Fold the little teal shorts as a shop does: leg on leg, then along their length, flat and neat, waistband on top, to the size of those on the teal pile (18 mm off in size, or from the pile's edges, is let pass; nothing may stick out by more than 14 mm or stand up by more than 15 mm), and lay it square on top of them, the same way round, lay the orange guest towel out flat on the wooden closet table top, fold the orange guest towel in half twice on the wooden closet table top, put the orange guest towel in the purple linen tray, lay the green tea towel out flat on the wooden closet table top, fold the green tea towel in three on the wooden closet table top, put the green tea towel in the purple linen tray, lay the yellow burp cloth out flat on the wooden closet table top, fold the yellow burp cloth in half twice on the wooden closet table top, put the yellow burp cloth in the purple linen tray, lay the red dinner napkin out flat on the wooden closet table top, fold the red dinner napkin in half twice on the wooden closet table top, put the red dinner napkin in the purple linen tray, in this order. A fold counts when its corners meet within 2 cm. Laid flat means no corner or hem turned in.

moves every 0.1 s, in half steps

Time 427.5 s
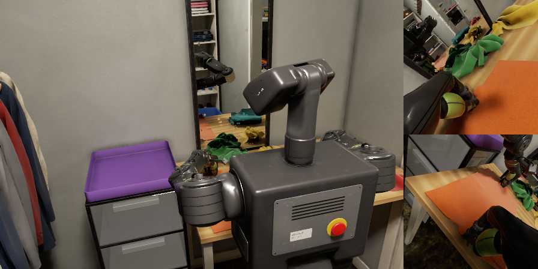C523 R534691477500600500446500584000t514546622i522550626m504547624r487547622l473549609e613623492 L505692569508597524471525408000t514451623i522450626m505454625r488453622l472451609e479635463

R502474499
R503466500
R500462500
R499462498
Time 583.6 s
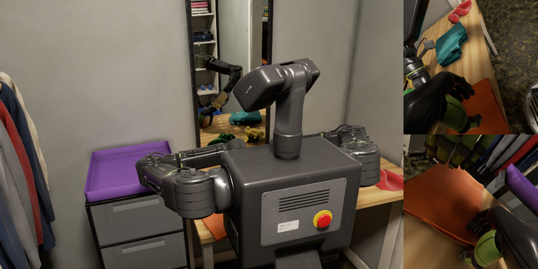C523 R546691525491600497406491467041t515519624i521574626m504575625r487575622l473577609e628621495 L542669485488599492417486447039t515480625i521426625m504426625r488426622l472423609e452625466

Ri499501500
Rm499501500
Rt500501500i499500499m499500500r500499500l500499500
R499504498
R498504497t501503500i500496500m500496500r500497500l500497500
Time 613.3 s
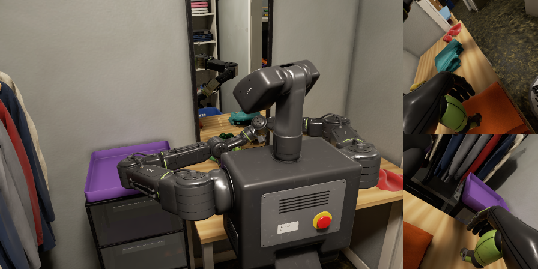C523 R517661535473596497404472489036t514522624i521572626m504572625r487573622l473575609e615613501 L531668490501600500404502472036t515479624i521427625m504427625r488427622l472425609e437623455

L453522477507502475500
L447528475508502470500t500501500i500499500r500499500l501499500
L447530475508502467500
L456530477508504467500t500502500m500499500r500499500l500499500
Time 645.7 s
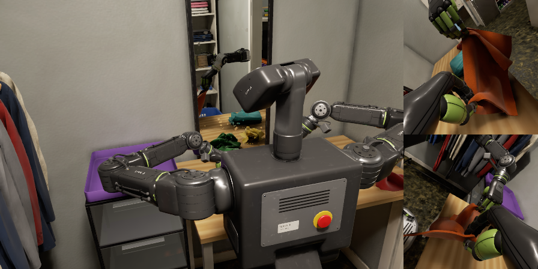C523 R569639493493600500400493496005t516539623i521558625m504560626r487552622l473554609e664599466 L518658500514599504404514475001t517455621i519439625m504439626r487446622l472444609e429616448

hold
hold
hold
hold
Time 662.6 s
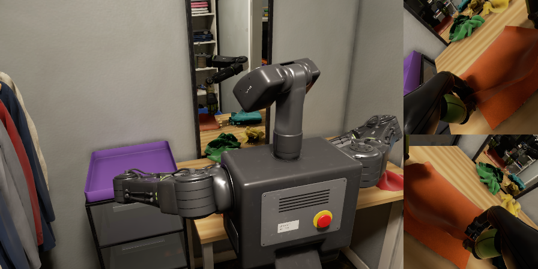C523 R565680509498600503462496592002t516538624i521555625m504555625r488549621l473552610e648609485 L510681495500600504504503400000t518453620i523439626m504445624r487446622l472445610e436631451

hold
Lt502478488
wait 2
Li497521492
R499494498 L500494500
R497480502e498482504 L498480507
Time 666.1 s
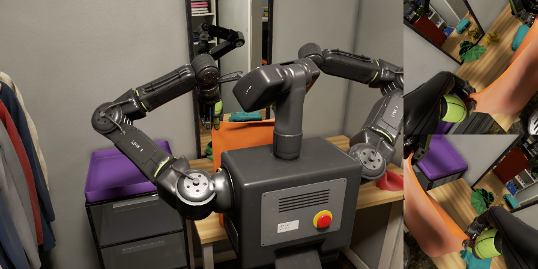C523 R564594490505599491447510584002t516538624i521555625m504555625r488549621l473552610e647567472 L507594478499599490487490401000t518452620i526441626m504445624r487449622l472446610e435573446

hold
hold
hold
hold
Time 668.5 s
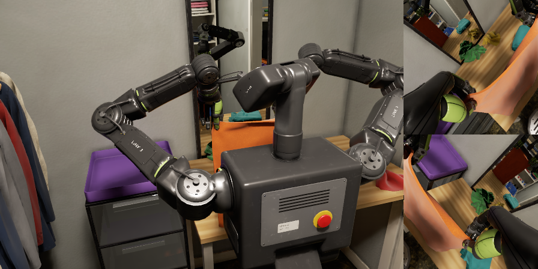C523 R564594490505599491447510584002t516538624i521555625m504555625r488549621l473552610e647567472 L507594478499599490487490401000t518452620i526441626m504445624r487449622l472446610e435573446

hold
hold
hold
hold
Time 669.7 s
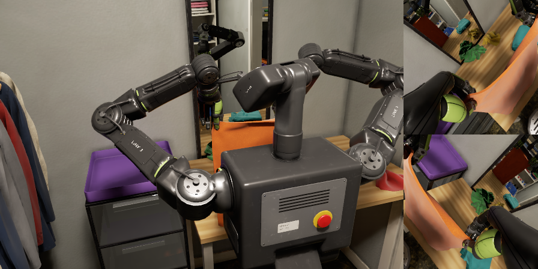C523 R564594490505599491447510584002t516538624i521555625m504555625r488549621l473552610e647567472 L507594478499599490487490401000t518452620i526441626m504445624r487449622l472446610e435573446

R502510486 L502510486
R505524476 L502524476
R502536479e512508493 L503534480
R498540494 L499540496500498500500
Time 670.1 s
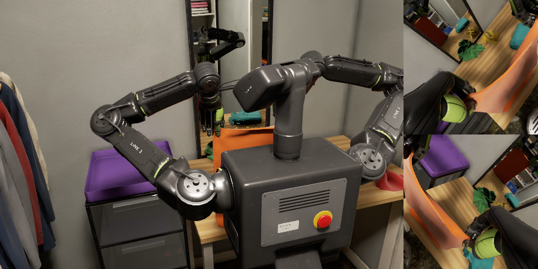C523 R564600487505599491447510584002t516538624i521555625m504555625r488549621l473552610e649568472 L508600475499600490487490401000t518452620i526441626m504445624r487449622l472446610e434575446

R493538525500504500500 L492540526
R489536553 L485536551498496501500
R488534561500504500500 L482536560500496500500
R489536555501504502500 L485538558502496499500
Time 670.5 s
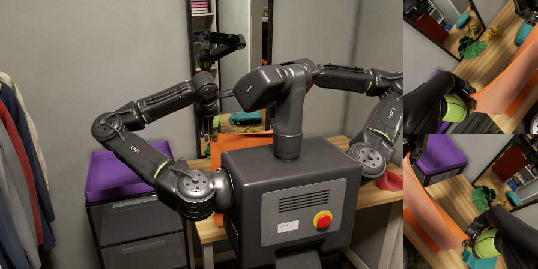C523 R562608498505599491450511586002t516538624i521555625m504555625r488549621l473552610e648572475 L505609485499599489490489401000t518451620i526441626m504445624r487449622l472446610e432581448

R489538550504504502500 L488540551504496499500
R491540546504504502500 L491542546506496501500
R490542544504504502500e492514516 L492542543506496501500
R489542545506504501500 L492544543504496499500
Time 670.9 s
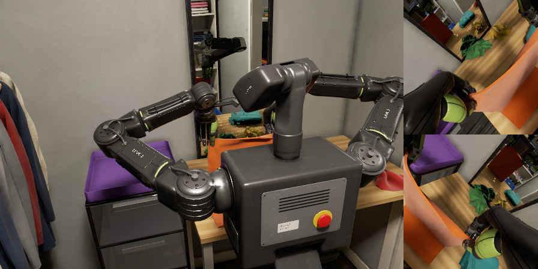C523 R560618508504600493452508587002t516538624i521555625m504555625r488549621l473552610e646576479 L503618496499600492493492401000t518452620i526441626m504445624r487449622l472446610e432588450

R489544545506504501500 L489544545504496499500
R490546544504504502500 L489544545504496499500
R489546543505504504500 L489544545504496499500
R487546544505504504500 L490546544506496501500e502522506
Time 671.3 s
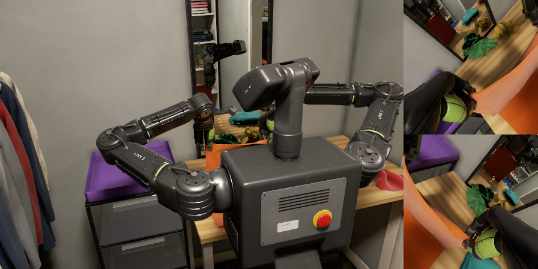C523 R557628519502600495454505589002t516538624i521555625m504555625r488549621l473552610e644580483 L501628506500600494496494400000t518452620i526441626m504445624r487449622l472446610e432594451

R487546544504504502500 L490546544506496501500
R489546543504504502500e483516517 L492544543504496499500
R489544543504504502500 L489544543504496499500
R489544543504504502500 L487544544504496499500
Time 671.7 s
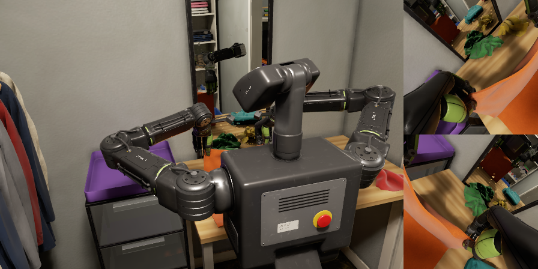C523 R555639529501600497457503590002t516538624i521555625m504555625r488549621l473552610e640584487 L498639516500600497499497400000t518452620i526441626m504445624r487449622l472446610e433599453

R489544545504504502500 L487544544504496499500
R490544547506502501500 L490544544506496501500
R491546546506502501500 L490544544
R490548544504504502500 L490544544504498499500
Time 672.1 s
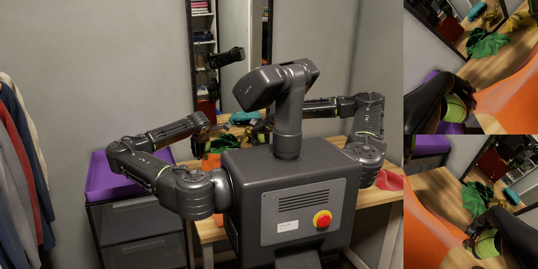C523 R552649539500600500459500591002t516538624i521555625m504555625r488549621l473552610e636590491 L496649527500600500501500400000t518451620i526441626m504445624r487449622l472446610e435605456

R490546544504504502500 L490546544504496499500
R493544545504504502500 L490546544504496499500
R493544545504504502500e475520516 L489544545506496501500e515520514
R491544546504504502500 L490544544e518518514
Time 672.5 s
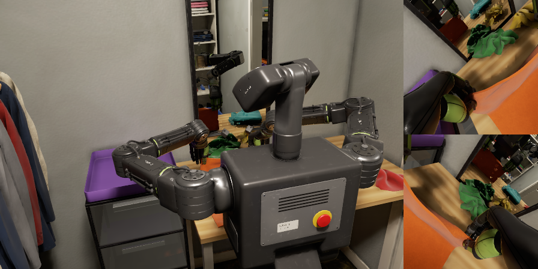C523 R550659549499600502461498592002t516538624i521555625m504556625r488549621l473552610e631595495 L494659537500600502504502400000t518451620i526441626m504445624r487449622l472446610e438610458

R489542545 L489544543503496500500e521520515
R489542545503502500500 L489542543
R489540545 L488542548
R489544543500504500500 L489546550502498499500
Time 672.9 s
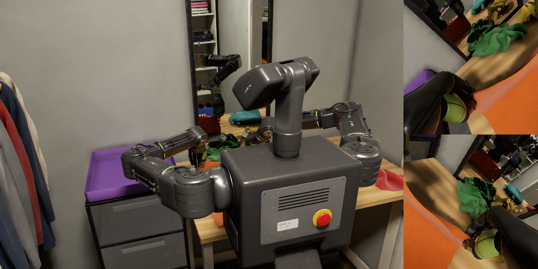C523 R548669560498600503463497593002t516538624i521555625m504556625r488549621l473552610e624600498 L491669548500600503505503400000t518451620i526441626m504445624r487449622l472446610e443615462

R490540544 L491544549502496499500
R490540544 L491542549
R489544543500502500500 L490544547501498502500
R488548541 L489546543500498500500
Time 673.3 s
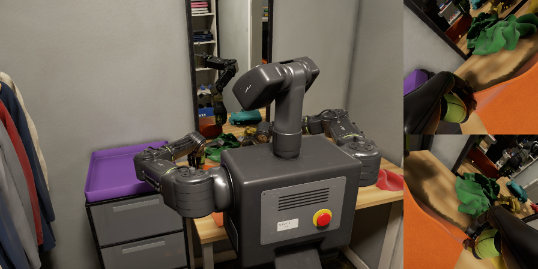C523 R546679570499600502465498593002t515538624i521555625m504556625r488549621l473552610e615607501 L489679559500600502507502400000t518451620i526441626m504445624r487449622l472446610e451620466

R491550541499502498500 L490548540497498500500
R493546538496502498500i499491497 L492542536497498500500t502478488
R493528525t501512496i499494498m500497499r500503500l499502500 L497524522t500486493i494516494m500504498r500498500l500499500
R498508511t500502498i500501499m500502499r500508500l499508500 L499506508500500500500t499503500i495507497m500497500r500492500l500495500
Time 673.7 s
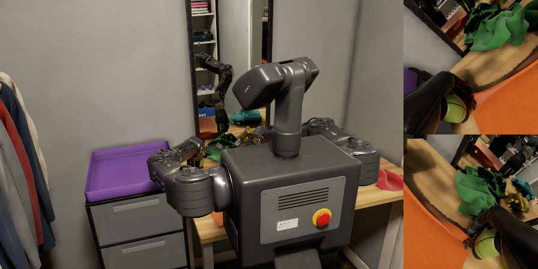C523 R544687577500600499465501594002t515538624i521555625m504556625r488551621l472553610e604615502 L488687565500600500508500400000t516452621i524440626m504446624r487448622l472445610e461624470

R500496503t500492500i500508500m500508500r500509500l499512500 L498496501t498517503i496497499m500491501l500492500
R500496500t500494500i500505500m500505500r500509500l500506500 L499496498t499518504i497498499m500492502r500492500l499492500
R500496500t500486500i500513500m500512500r500513500l501511500 L500498500t500525504i498489500m500487502r500492499l499489500
Rt500491500i500508500m500508500r500510500 Lt500513501i499492500m500492500r500491500l500490500
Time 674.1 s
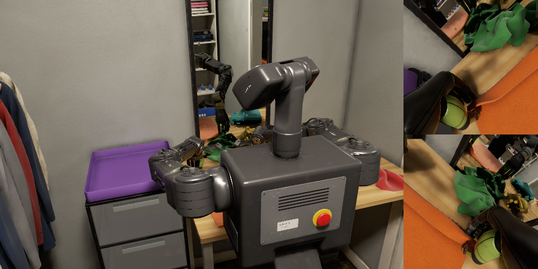C523 R544687578500600500465500594023t515528624i521566625m504566625r488565621l472566610e603615502 L488687566500600500508500400026t515474625i521434625m504433626r487437621l472434610e462624471

Rt500494500r500507500 Lt500505500i500495500m500495500r500492500
Rm500501500l500504499
Lr500498500
R500496497t500495500i500505500m500505500r500506500l500506500 Lt500504500i500495500m500496500r500495500l500495500
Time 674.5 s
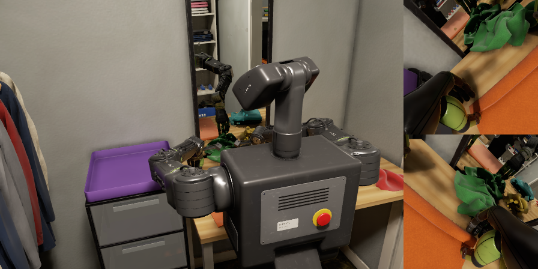C523 R544687578500600500465500594029t515524624i521569625m504569625r488569621l473572609e603615502 L488687566500600500508500400030t515476624i521431625m504431626r487430622l472429610e462624471

R500496500 L499496498
Rl500504500 L500496500t500505500i500495500m500496500r500496500l500495500
R498494501503500500500i500502500 L500492503r500498500
R498490504 L500488503503500500500
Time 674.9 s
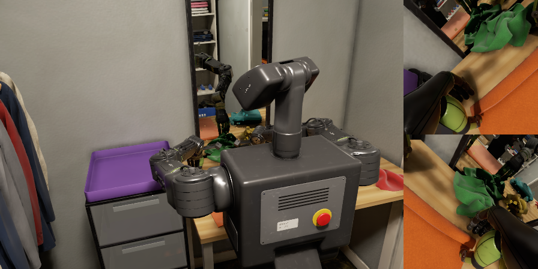C523 R544687579499600501465499594039t515520624i521574625m504574625r488574621l473576609e603615502 L487687567500600500508500400040t515481624i521426625m504426626r487425622l472423610e463624471

R498480507504500502500 L498480504506500501500
R496472505504500502500 L497474502506500501500
R500464500510500503500 L499466498510500500500
R502458493512500503500e526472501 L501458492513500501500e470482492
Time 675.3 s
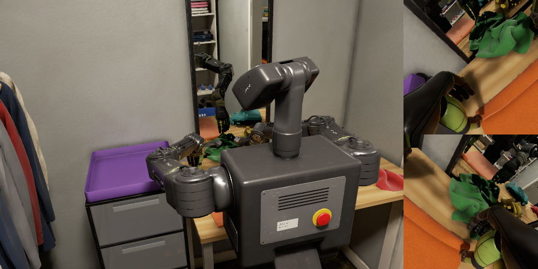C523 R543681580498600506465494594039t515520624i521574625m504574625r488575621l473576609e604613502 L487681568500600506508506401040t515481624i521426625m504426626r487425622l472423610e460623470

R507444485514500505500e536462498 L503444483514500502500e459474488
R505434479514500505500 L503432478516500501500e457474485
R505438479511500505500 L503438478513500501500
R501452482508500504500 L504452482507500500500
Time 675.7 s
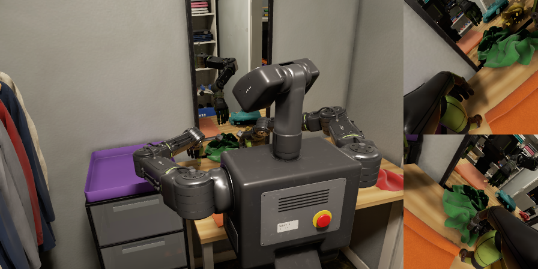C523 R544667577494599516466483592039t515520624i521574625m504574625r488575621l473576609e615604501 L488667564499599517508517402040t515481624i521425625m504426626r487425622l472423610e450617466

R502474489504500502500 L503474490504500499500
hold
hold
hold
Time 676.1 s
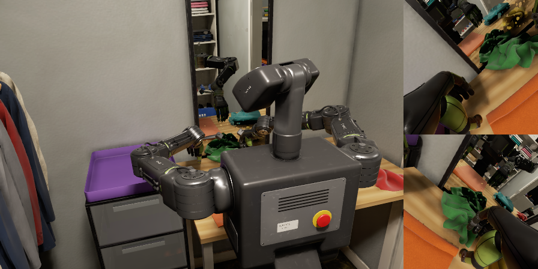C523 R544667577494599516466483592039t515520624i521574625m504574625r488575621l473576609e615604501 L488667564499598518508518402040t515481624i521425625m504426626r487425622l472423610e449616466

R492500493500498500500t500501500r500498500l500498500 L511498482498506501500t500499500m500501500r500502500l500502500
R485502486t500505500i500498500m500499500r500494500l500495500 L523498463496512501500t501493499i500502500m500502499r500506500l500506500
R477504479499496498500i500496500m500495500r500496500 L537498446496520501500t500495500i500504500m500505500r500505500l500503500
R474506474499494498500t500504500i500490500m500490500r500496500l500495500 L547500436496524501500t500491500i500510500m500505500r500505500l500508500
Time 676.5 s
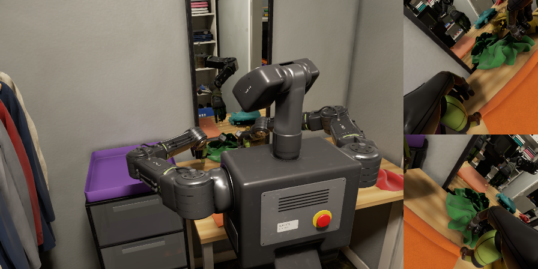C523 R541668574494599515464484592032t515524624i521571625m504571625r488570621l473572609e614604501 L494667556500599516497515401032t515476624i521428625m504429625r487430622l472427610e446616464

R471510474499494498500t500503500i500495500m500495500r500496500l500495500 L552504429493526500500t500498500i500509500m500505500r500505500l500504500e479496485
R473512473497494500500t500509500i500491500m500495500r500490500l500495500 L551506428493528500500t500492500i500509500m500510500r500505500l500509499e483494487
R474512474497494500500t500509500i500495500m500495500r500496500l500495500 L551506431493528500500t500497500m500505500r500505500e483498487
R475510476500494500500t500503500i500495500r500495500l500495500 L549510432493528500500i500505500m500505500r500505500l500506500e489502491
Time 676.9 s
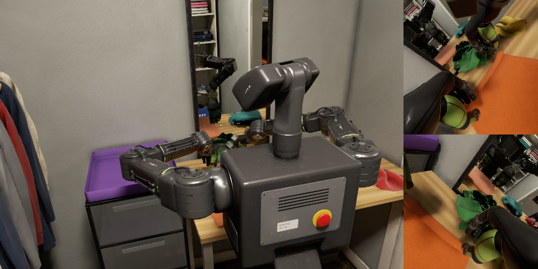C523 R535671569494599514459485590015t515532624i521562625m504563625r488563621l473566609e612605501 L505669541502599511477511403017t515469624i521439625m504437625r487436622l472436609e442616461

R476512473500494500500t500503500i500495500m500495500r500496500l500495500 L548512430493528500500t500497500i500505500m500505500r500505500l500505500e491504491
R475508476498494501500t500503500i500495500m500495500l500495500 L548506427494528502500i500505500r500505500l500505500e491500491
R475512476497494500500i500495500m500495500r500495500l500495500 L549512422494528502500t500496500i500505500m500505500r500505500l500505500e494504495
R477514475t500504500i500494500m500495500r500495500l500495500 L550516419494530502500t500496500i500505500m500506500r500505500l500505500e494508495
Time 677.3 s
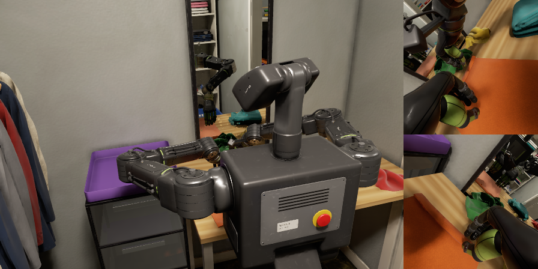C523 R529674564493599512456486589007t516535624i521557626m504557625r488557622l473559609e609606502 L516672525502600506457506410007t515466624i521444625m504443626r487443622l472442609e440616459

R478512474500498500500t500504500i500495500m500495500r500495500l500495500 L552518415497530502500t500496500i500505500m500506500r500505500l500505500e498510497
R477512472t499504500i500495500m500495500r500495500l500495500 L557522411497532502500t500496500i500505500m500506500r500505500l500504500e502512499
R476514471500498500500t499504500m500495500r500496500l500496500 L557528411496532501500t500496500i500503500r500504500e507516502
R476512473t500504500 L553532417496532501500t500496500e512516506
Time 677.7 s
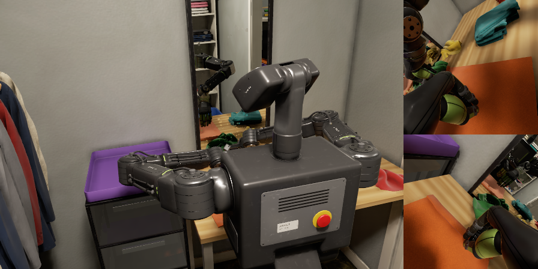C523 R524677558493599512454486588000t515539624i521552626m504551626r488552622l472554609e607608502 L527677506502600503437504422000t515462624i521449626m504450626r487448622l472447609e440619459

R481514477500498500500i500498499m500499500 L547534429495532504500t499496500
R486512481500498500500t501505498i500496498m500498499 L539532444497530502500t500497499i500503499m500501499
R491512484t501511496i499493497m500497498 L526530464497526502500t501488496i500507497m500503498
R495510489500498500500t502517493i499490496m500495497 L513528483498520501500t502480491i499512495m501505497
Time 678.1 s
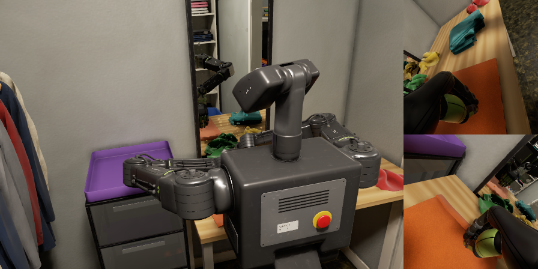C523 R521680555493599512454486588000t515542624i521551625m504549625r488551622l472553609e605611502 L534684496500600501422500437000t515458624i521450626m504451625r487449622l472447609e443622460

R498508494m500496498 L504528495498510501500t504467483i498519491m501508496
R501508494 L500530497t505469483
R502506493 L500528497
R502506493 L500524497m501508495
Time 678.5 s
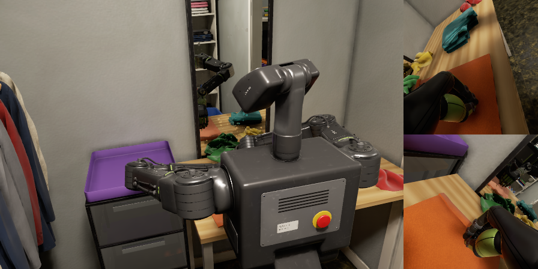C523 R521682554493599512453486587000t515544623i522551625m504549625r488551622l472553609e605612502 L535691496500600500421500439000t514453622i521449626m504451625r487449622l472447609e444626460

R501506494 L500516497i498520490
R501506494 L502510496i497522489m501510495r500504500l500504500
R501506494 L503508488500500500500
R501506494 L505506476t505473485
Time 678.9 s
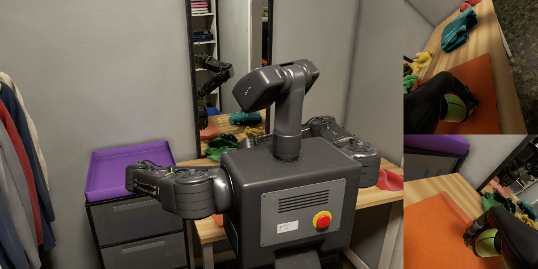C523 R521684553493599512453486587000t515544623i522551625m504549625r488551622l472553609e605613502 L535692495501600501421501439000t515454622i522450626m506452625r487452622l472450609e444627460

R502506493 L505506466i496521490
R502506493e497500500 L506508464i496521490
R502508496e497500500 L504508468
R502510499 L504508475
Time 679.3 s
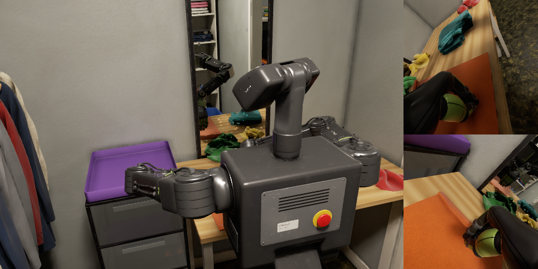C523 R522686552493599512453486587000t515544623i522551625m504549625r488551622l472553609e605614502 L537692489501600501421501439000t515454622i522450626m506452625r487453622l472451609e443630458

R500518500 L501508484
R498522504
R498524504
R499520508
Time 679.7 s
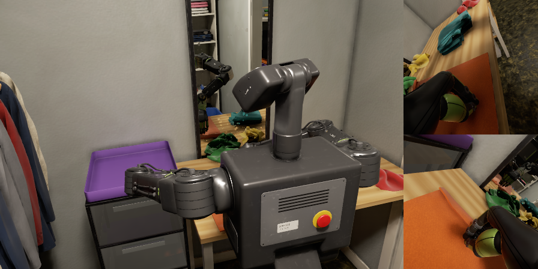C523 R521691553493599512453486587000t515544623i522551625m504549625r488551622l472553609e604617502 L537692489501600501421501439000t515454622i522450626m506452625r487453622l472451609e443630458

R496510515
R495502524i498488496r500496500l500496500
R493500538
R491500549e461500501
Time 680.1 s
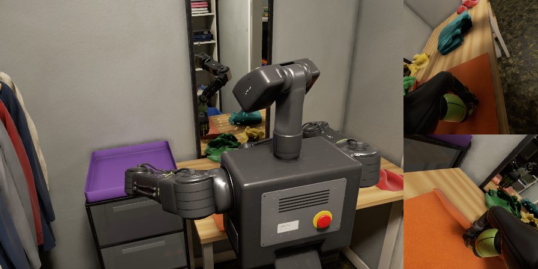C523 R520692560493599511453487587000t514543623i522550626m504548624r488548622l472550609e600618502 L537692489501600501421501439000t515454622i522450626m506452625r487453622l472451609e443630458

R490500557e453500500
R489498560e448506496
R489500560m501497499e442514493
R489502560 L500508493
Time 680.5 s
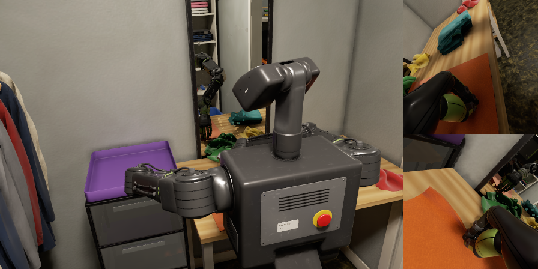C523 R517692572493599511453487587000t514542624i522549625m504547624r488547622l472549609e589619501 L537692489501600501421501439000t515454622i522450626m506452625r487453622l472451609e443629458

R488502548
R494500539
R497496522 L500502493
R498486511 L500496493
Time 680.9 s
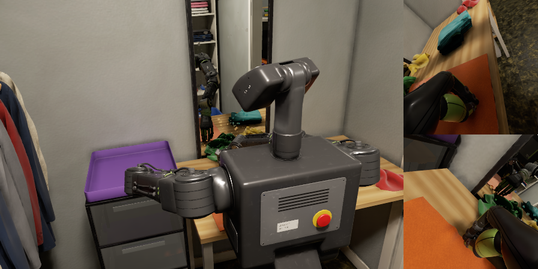C523 R516691580493599511453487587000t514543623i522549625m505547624r488547622l472549609e578623498 L536692488500600500421501439000t515454622i522450626m506452625r487453622l472451609e443629458

R501464504 L498478494
R503442500 L498460497
R503442498 L502454499
R501456494 L504464499
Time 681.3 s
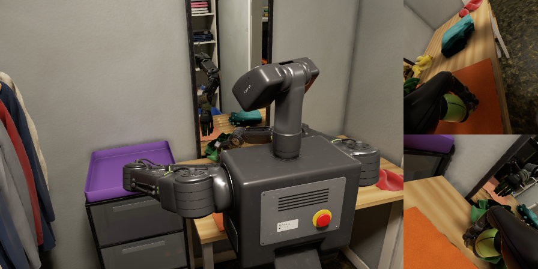C523 R516681581493599512453486587000t514543623i522549625m505547624r488547622l472549609e581618500 L536684488500600500421500439000t515454622i522450626m506452625r487453622l472451609e442626459

R501476494 L502480499
Rt502511496i498494497m500500499r500504500l500504500 Lt503478488i497515492m499505496r500496500l500496500
hold
Rt503515494i499491496m500499499 Lt503479489i497514493r500497500
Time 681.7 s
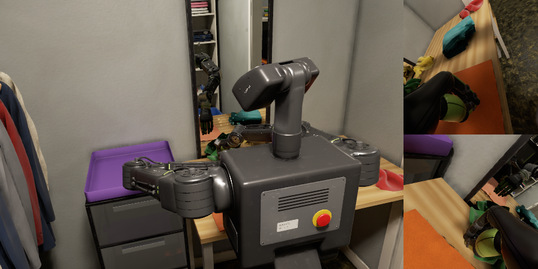C523 R515680580493599512453486587000t514543623i521551626m505548624r488550621l473552609e582616500 L536683488500600500421500439000t515452621i525452625m505451624r487450622l473448609e442624459

Ri499490496m500498499 L502498499t504474486i494516492m500508496
Ri499490496 Lt504475486
Li495516492
R504496495 L503498500m499509495
Li496518491
